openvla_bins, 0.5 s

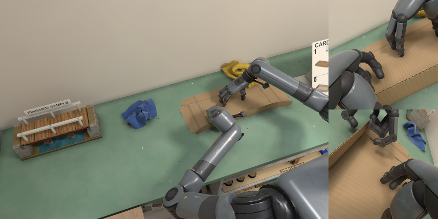R 344 -44 1314, 4 62 78, -97 20 -10, 89, tips 14 -8 123, 28 98 125, 6 99 123, -17 99 121. L 259 53 1232, 28 51 81, 34 74 -58, 29, tips 17 -15 108, 27 -78 109, 6 -44 75, -13 -41 61. Camera 1027, -7 -63 -77

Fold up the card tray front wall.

128 128 128 128 128 128 230 128 128 128 128 128 128 128 128 128 128 128 128 128 127 128 128 128 128 77 128 128 128 128 128 128 128 128 128 128 130 128
